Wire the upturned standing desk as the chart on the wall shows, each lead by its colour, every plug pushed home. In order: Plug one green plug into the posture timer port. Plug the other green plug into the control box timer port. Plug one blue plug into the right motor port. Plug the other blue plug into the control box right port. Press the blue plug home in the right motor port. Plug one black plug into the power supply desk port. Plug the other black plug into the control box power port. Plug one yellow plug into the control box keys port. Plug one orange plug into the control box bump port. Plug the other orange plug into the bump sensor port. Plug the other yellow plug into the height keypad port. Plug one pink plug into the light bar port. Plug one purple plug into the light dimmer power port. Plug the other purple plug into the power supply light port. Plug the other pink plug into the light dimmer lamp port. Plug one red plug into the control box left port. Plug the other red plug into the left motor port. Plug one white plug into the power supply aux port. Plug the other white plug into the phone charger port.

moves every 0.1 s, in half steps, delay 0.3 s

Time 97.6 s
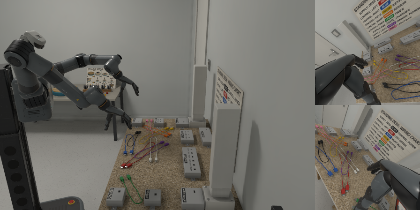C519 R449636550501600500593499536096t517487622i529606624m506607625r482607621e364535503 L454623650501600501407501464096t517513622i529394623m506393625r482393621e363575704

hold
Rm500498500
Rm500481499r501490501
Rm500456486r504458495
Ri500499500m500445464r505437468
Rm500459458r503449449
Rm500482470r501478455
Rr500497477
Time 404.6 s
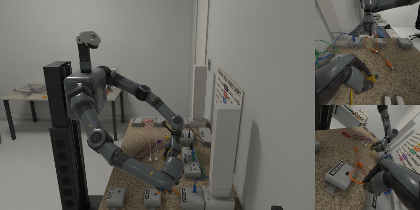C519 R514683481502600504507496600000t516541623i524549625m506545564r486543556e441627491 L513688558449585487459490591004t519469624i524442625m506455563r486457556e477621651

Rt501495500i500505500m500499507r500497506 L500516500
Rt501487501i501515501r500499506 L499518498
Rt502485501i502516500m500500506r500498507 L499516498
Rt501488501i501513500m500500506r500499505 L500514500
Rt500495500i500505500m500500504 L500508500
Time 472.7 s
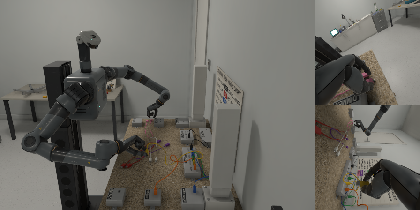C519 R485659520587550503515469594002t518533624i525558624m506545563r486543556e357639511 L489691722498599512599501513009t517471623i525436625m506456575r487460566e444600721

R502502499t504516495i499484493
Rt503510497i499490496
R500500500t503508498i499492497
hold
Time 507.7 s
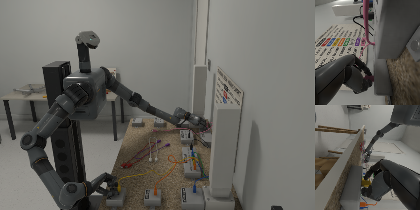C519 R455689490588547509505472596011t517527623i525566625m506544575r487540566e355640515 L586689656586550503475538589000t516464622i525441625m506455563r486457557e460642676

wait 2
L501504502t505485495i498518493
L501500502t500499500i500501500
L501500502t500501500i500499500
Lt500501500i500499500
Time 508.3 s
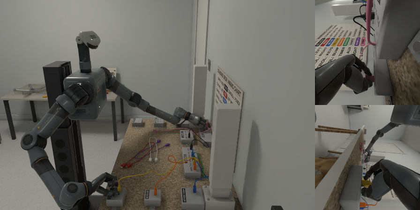C519 R455689490588547509505472596011t517527623i525566625m506544575r487540566e355640515 L586688656586551503474538589000t516465623i525441625m506455563r486457557e460642678

Lt501501499i500499499
Lt501502500i500498500
Lt501506500i500496499m500501504r500502504
Li501496500m500500506r500503506
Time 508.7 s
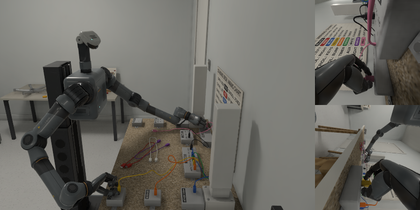C519 R455689490588547509505472596011t517527623i525566625m506544575r487540566e355640515 L586688656586551504474537589003t515467623i525439625m506455563r486457557e459642678

R498498501 L497498499m500500506r500502507
R485494499 L486494497i500499500m500500506r500501505
R468488501 L473488496t500500501m500500505r500500504
R457474506499498503500 L457472495i500501500m500501504
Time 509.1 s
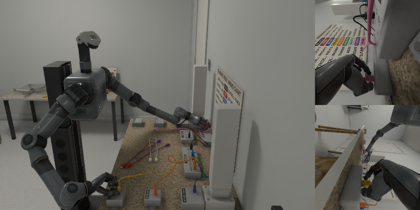C519 R455689490588547509505472596011t517527623i525566625m506544575r487540566e355640515 L586688656586551504474537589011t516472623i525434625m506456568r487459561e459642678

R454462509500496506500 L448454492
R468464510499490515500 L443444490498502507500m500500501r500500501
R485472512497486525500 L446444487498504516500
R497478510495484532500 L456456487499506526500
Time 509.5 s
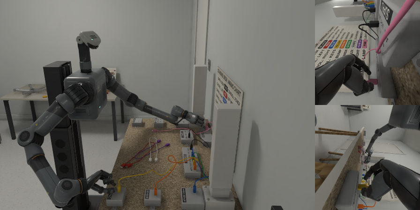C519 R449686490587548509505472596011t517527623i525566625m506544575r487540566e351637517 L581685655586551504474537589012t516473624i525434625m506456574r487460566e453645685

R502482510495484532500 L468470489500506532500
R504484509494484530500 L477476496500508534500
R504486511494482530500 L481478501502510533500
R505486513493482531500e523478459 L484480502505514535500
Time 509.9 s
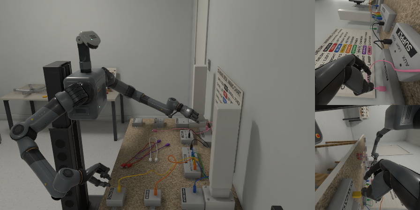C519 R444680493577562515501475597011t517527623i525566625m506544575r487540566e346628512 L569674652580560502472535589011t516473624i525435625m506456575r487460567e447634704

R505488513493484531500e526490468 L485482499507514534500
R506488510490484530500 L487484499508516531500
R507488512490484530500 L486486497508516531500
R508488514490484530500 L488488496512516530500
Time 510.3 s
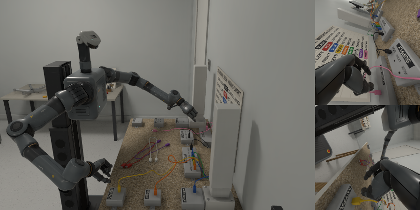C519 R444677496559578521494479597011t517527623i525566625m506544575r487540566e350620502 L563670652563578499471525592011t516473624i525435625m506456575r487460567e455611711

R510488515488484530500 L489488494513516529500
R511490517488484530500 L486488492515518528500
R511492517487484528500 L487490494515518528500
R510492520487484527500 L486492492516518526500
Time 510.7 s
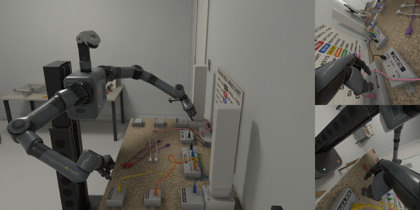C519 R445675498537591520487483598011t517527623i525566625m506544575r487540566e356615493 L559667652544590499477513596011t516473624i525435625m506456575r487460567e462598708

R509490522487486527500 L484492491518518525500
R509492522485486527500 L482492492520518524500
R511494524485484527500 L482494492521518522500
R512494525483484528500 L483496489522518519500
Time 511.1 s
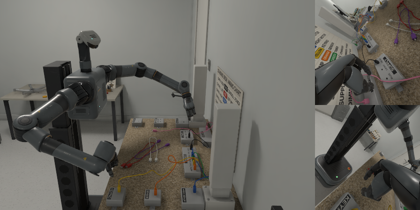C519 R446673502514598514478489597011t517527623i525566625m506544575r487540566e367607484 L556665651526597505489498599011t516473624i525435625m506456575r487460567e469592700

R513494527482486526500 L483498489522518519500
R512494530482486526500e581470482 L479498489522518519500
R513494534482484526500 L479498489522520519500
R514492535481486524500 L479498489522520517500
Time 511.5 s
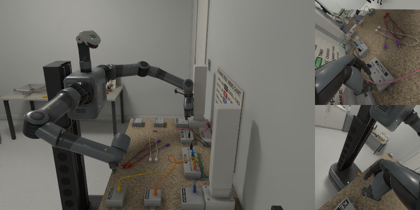C519 R447671506492600503469495595011t517527623i525566625m506544575r487540566e382600477 L551664650512598518504482598011t516473624i525435625m506456575r487460567e475589692

R516492535482488520500 L480498486521520515500
R517496543482488520500 L476502488521522515500
R520496557481486522500 L473500487520524514500
R527494569482486520500e584582523 L472504487520524514500
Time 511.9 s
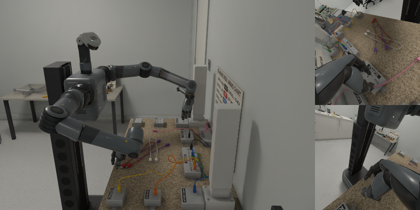C519 R450669513472595485458502591011t517527623i525566625m506544575r487540566e401594473 L546663648502594535523466591011t516473624i525435625m506456575r487460567e479588682

R529494577486490514500e586556529 L472504487518526512500
R528496573492494507500e572530526 L472504487516528513500
R521500560496498501500 L469506486512530515500
R515498544 L468504484509530513500
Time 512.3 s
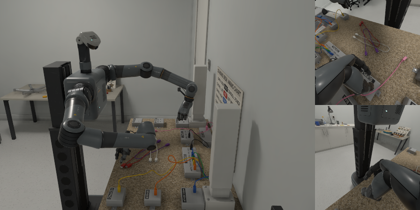C519 R455668525460587470449506586011t517527623i525566625m506544575r487540566e416609476 L540663646500588548543456579011t516473624i525435625m506456575r487460567e482587674

R510500531 L466506483508530514500
R505500518 L466506485506532515500
R503500507 L470508488503532514500
L470508490501530515500
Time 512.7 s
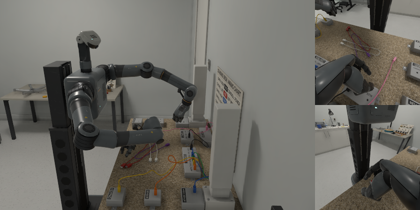C519 R459667537459585466447508584011t517527623i525566625m506544575r487540566e429616481 L534664644504583555563455563011t516473624i525435625m506456575r487460567e483586669

L471510492499530515500
L473510491499530513500
L472510489499530513500
L474510489499530515500
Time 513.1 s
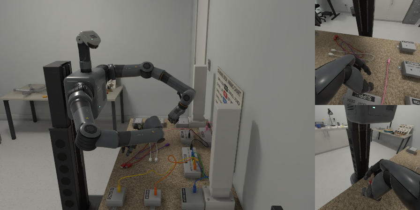C519 R460667538459585466447508585011t517527623i525566625m506544575r487540566e431617482 L528665642507583556579461548011t516473624i525435625m506456575r487460567e484585666

L474512489499530515500
L472514489499530515500
L470514488501530515500
L470516488501530515500
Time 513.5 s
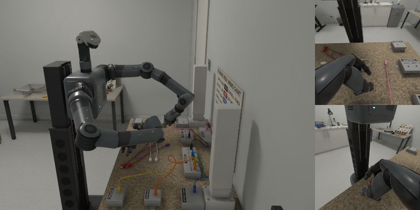C519 R460667538459585467447508585011t517527623i525566625m506544575r487540566e430617482 L523667640511584553591470528011t516473624i525435625m506456575r487460567e484586665

L469518486502532512500
L469522486502532512500
L466524485504532509500
L462534485503532507500
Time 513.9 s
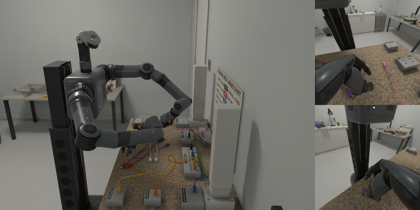C519 R460667538459585467447508585011t517527623i525566625m506544575r487540566e430617482 L517671638514585550598481503011t516473624i525435625m506456575r487460567e484586662

L461542483503530507500
L464552484502524506500
L469560482501518502500
L480556486
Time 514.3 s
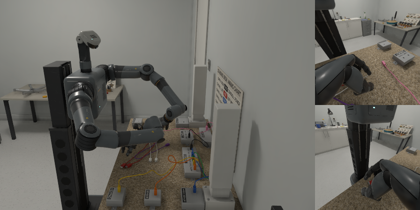C519 R460667538459585467447508585011t517527623i525566625m506544575r487540566e430617482 L510677635521585548597488479011t516473624i525435625m506456575r487460567e484587658

L489544494500502500500
L495526498
hold
hold
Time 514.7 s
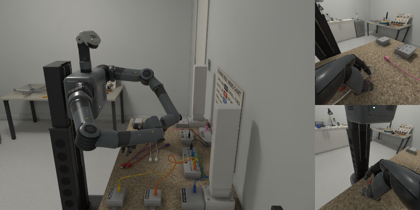C519 R460667538459585467447508585011t517527623i525566625m506544575r487540566e430617482 L505689631524585547594490469011t516473624i525435625m506456575r487460567e484594653

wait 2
L502506499
L502512499
L503516501
L501516502
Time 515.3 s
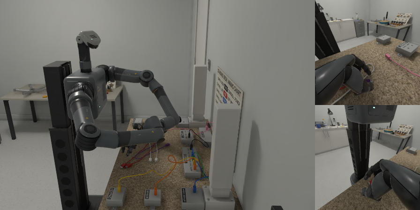C519 R460667538459585467447508585011t517527623i525566625m506544575r487540566e430617482 L504691631524585547594490469011t516473624i525435625m506456575r487460567e484597652

L498514501
L499512498
L498508494
L495506493
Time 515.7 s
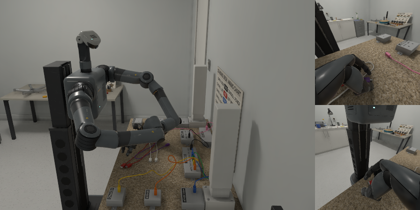C519 R460667538459585467447508585011t517527623i525566625m506544575r487540566e430617482 L505694631524585547594490469011t516473624i525435625m506456575r487460567e484599651

L495504491
L496502491
L496502489
L495502491t498500499
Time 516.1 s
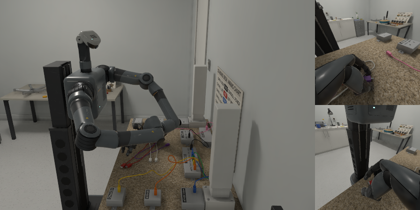C519 R460667538459585467447508585011t517527623i525566625m506544575r487540566e430617482 L504696630525585547594490469011t518473624i525435625m506456575r487460567e483601650

L495502493
L496502495
Lt498500500
hold
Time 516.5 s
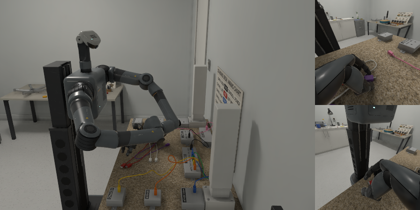C519 R460667538459585467447508585011t517527623i525566625m506544575r487540566e430617482 L504696629525585547594490469011t518473624i525435625m506456575r487460567e483601649

Lt497499500
hold
Lt498498500i500502500
L498502501t499496500i499504500
Lt499495500i499504500
L498502501i499505500
Lt499494500i499505500
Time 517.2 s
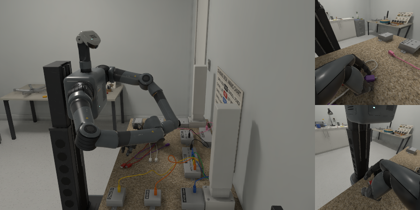C519 R460667538459585467447508585011t517527623i525566625m506544575r487540566e430617482 L503696628525585547594490469011t517473623i525435625m506456575r487460567e483601649

Lt499494500i499505500
Lt499497499i500501499
Lt500490497i499508497m500500499r500500499
Lt501483494i499514494m500500497r500500497
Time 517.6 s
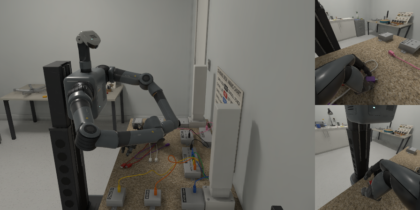C519 R460667538459585467447508585011t517527623i525566625m506544575r487540566e430617482 L503696628525585547594489469006t518471624i525440625m506456575r487460567e483601649

Lt501478492i498518492
Lm500500497r500500497
L498502501t502480493i499518492m500500497r500500497
L496498501m500500497r500500497
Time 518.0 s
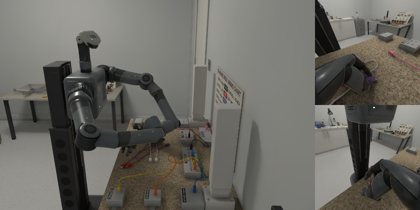C519 R460667538459585467447508585011t517527623i525566625m506544575r487540566e430617482 L503696628525585547594489469004t518470624i524442625m506456574r487460566e483601649

L496496501m500500497r500500497
L500490500t504484495i499516494m500500497r500500497
L500484500t504490497i499510496m500500497
L500484500t504492498i499508497m500500497r500499497
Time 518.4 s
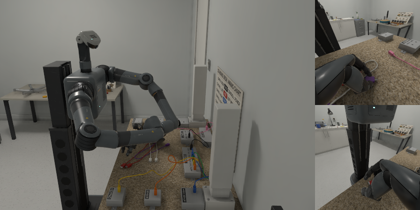C519 R460667538459585467447508585011t517527623i525566625m506544575r487540566e430617482 L503696628525585547594490469002t516468623i524443624m506456570r487460562e483601649

L500488500i499509497m500500497
L500492500m500499498
Lt503491498r500499499
hold
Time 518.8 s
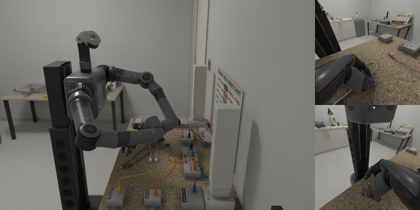C519 R460667538459585467447508585011t517527623i525566625m506544575r487540566e430617482 L502693628525585547594490469003t516468623i524442625m506456566r487459558e484599650

hold
L499488498
L499472496497500499500
L497454493496498495500
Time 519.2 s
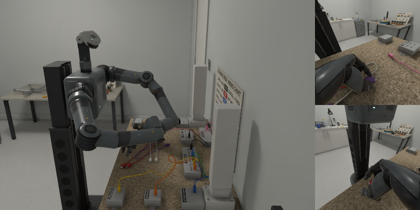C519 R460667538459585467447508585011t517527623i525566625m506544575r487540566e430617482 L503692628525585547594490469004t516469624i524442625m506455564r487458556e484598650

L494442490492498490500
L492432486488496485500
L490426485485496482500
L489422483481494479500e490422540
